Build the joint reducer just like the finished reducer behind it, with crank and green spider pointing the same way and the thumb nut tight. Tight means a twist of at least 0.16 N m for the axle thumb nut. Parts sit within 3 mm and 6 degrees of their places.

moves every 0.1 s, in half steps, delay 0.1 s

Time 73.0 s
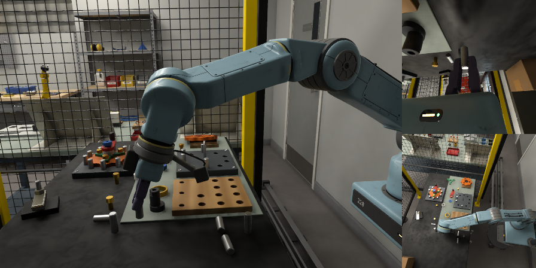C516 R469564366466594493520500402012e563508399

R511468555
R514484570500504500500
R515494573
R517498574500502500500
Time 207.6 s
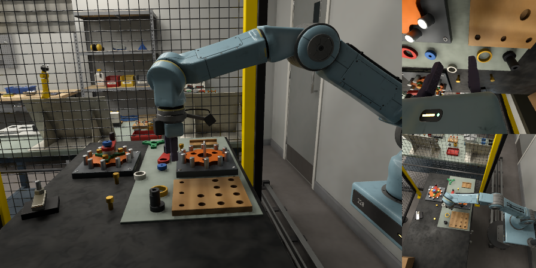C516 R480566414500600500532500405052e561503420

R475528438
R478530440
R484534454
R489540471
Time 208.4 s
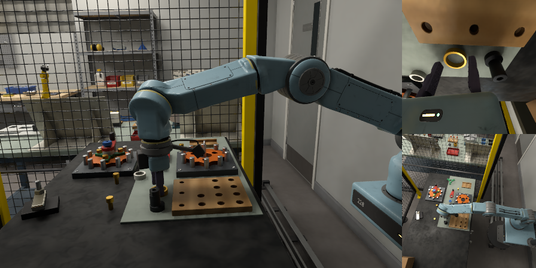C516 R475579400500600500532500405052e554517412

R500506500
hold
hold
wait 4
R500500500500500500503
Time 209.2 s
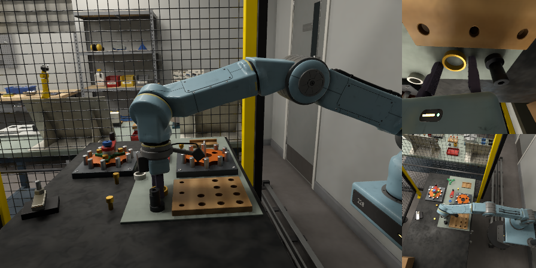C516 R475580400500600500532500405052e554517412

R499500502500500500496
R499500504
R498500506500500500493
hold
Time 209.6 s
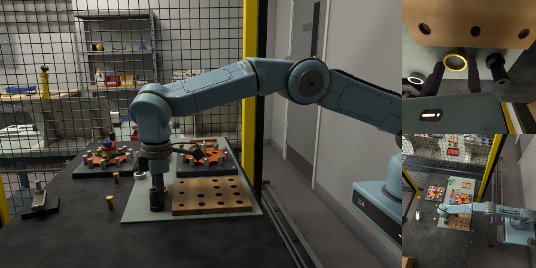C516 R475580400500600500532500405046e554517413

R499500502
hold
R500500500500500500460
R500500500500500500460
R500500500500500500460
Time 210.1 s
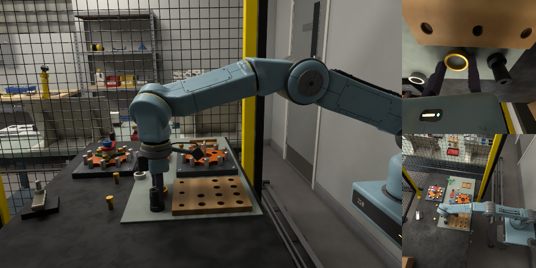C516 R474580401500600500532500405041e554517413

R500500500500500500490
R500500500500500500490
R500500500500500500490
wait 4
R500498500
R500496500
R500492500
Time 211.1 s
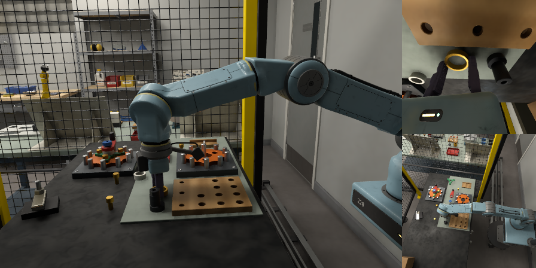C516 R474580401500600500532500405041e554517413

R500490500
R500488500
R500488500
R500490500
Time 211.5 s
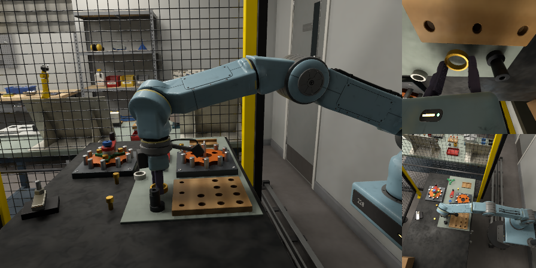C516 R474577401500600500532500405041e554517413

hold
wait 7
R500498500
R502494501
R501490503
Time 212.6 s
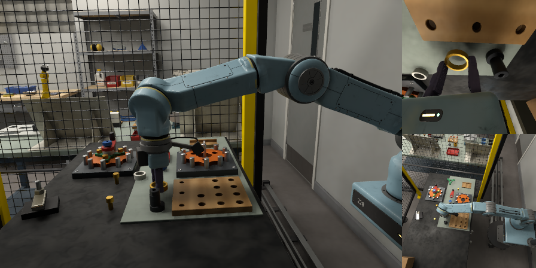C516 R474577401500600500532500405041e555516413

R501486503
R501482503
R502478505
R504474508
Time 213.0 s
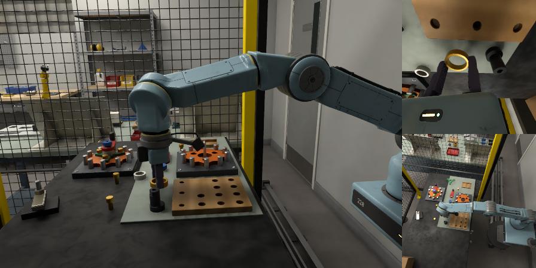C516 R475573401500600500532500405041e555514413

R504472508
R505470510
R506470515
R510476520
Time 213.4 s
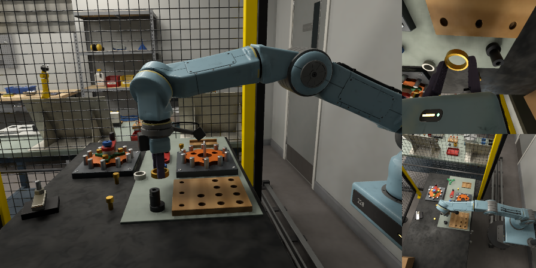C516 R476567403500600500532500405042e557511415

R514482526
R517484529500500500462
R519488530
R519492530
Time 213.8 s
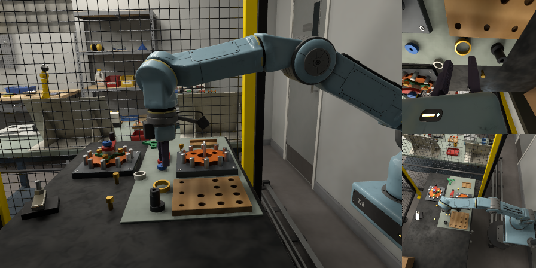C516 R479563409500600500532500405024e560504418

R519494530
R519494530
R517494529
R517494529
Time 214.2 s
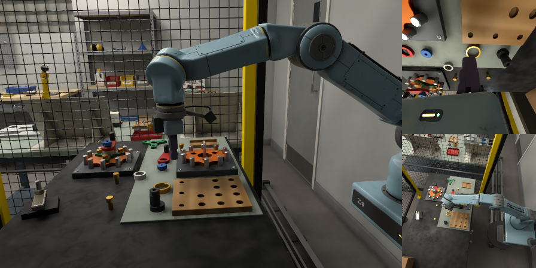C516 R483562415500600500532500405000e564498421

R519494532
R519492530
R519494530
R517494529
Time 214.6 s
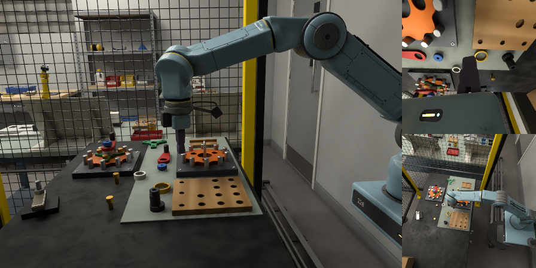C516 R487560422500600500532500405000e567493424

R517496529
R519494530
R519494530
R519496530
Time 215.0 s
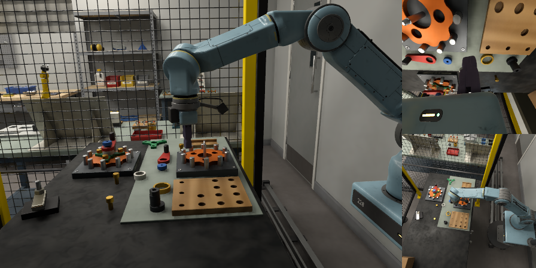C516 R491559429500600500532500405000e571488428

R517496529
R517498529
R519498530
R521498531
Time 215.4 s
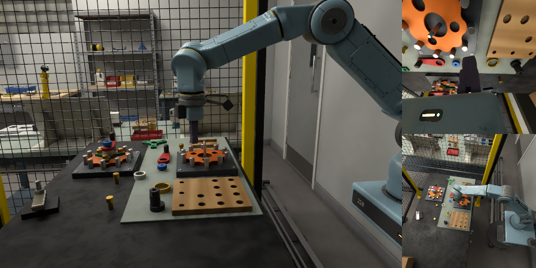C516 R495559435500600500532500405000e574485431

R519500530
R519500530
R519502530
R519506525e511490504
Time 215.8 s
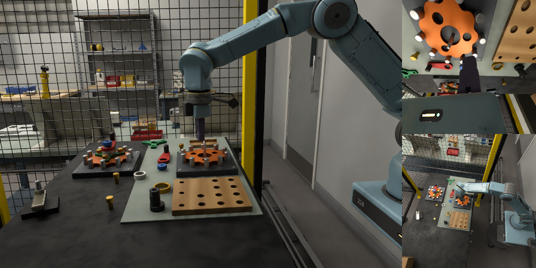C516 R499559442500600500532500405000e577482434

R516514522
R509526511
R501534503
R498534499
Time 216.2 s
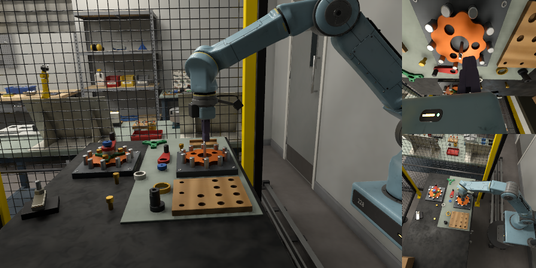C516 R502563445500600500532500405000e577482434

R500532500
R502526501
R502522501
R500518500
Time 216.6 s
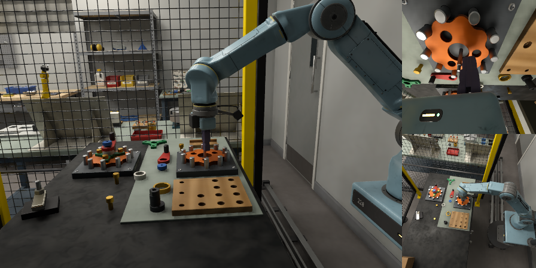C516 R502569445500600500532500405000e575484434

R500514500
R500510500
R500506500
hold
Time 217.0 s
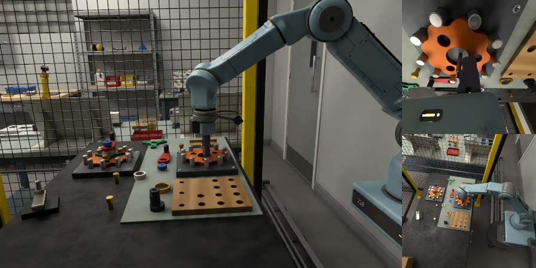C516 R502572445500600500532500405000e574485434

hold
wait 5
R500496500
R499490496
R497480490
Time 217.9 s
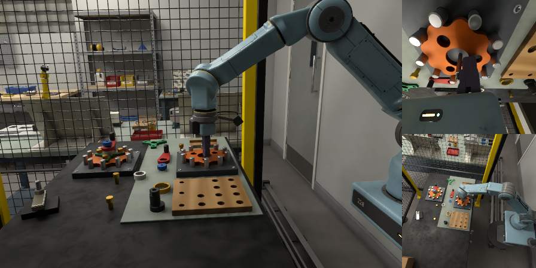C516 R502572445500600500532500405000e575484434

R495474484
R486478472
R476486458
R469494449
